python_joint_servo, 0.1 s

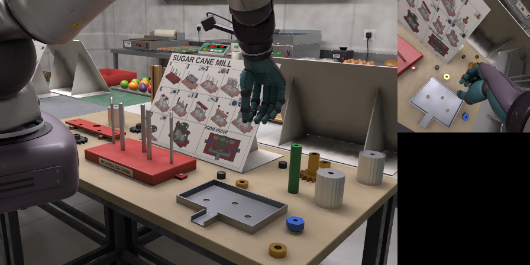R joints 55 59 77 104 -67 47 23, 538 22 185, -21 -2 -98, 91 37 -20, 16, tips 15 31 124, 21 62 125, 4 63 125, -12 63 122, -27 65 109. Torso joints 780. Base. Camera -14 -616 391, 53 80 -28, 83 -55 1
arm.servo_j([0.967, 1.023, 1.349, 1.814, -1.177, 0.823, 0.401])
arm.gripper.move(0.016)
arm.move_thumb(0.015, 0.031, 0.124)
arm.move_index(0.021, 0.062, 0.125)
arm.move_middle(0.004, 0.063, 0.125)
arm.move_ring(-0.012, 0.063, 0.122)
arm.move_little(-0.027, 0.065, 0.109)
torso.move(0.780)
base.move(0.000, 0.000, 0.000)

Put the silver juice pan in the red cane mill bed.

arm.servo_j([0.971, 1.019, 1.354, 1.816, -1.173, 0.826, 0.401])
arm.move_little(-0.027, 0.064, 0.109)
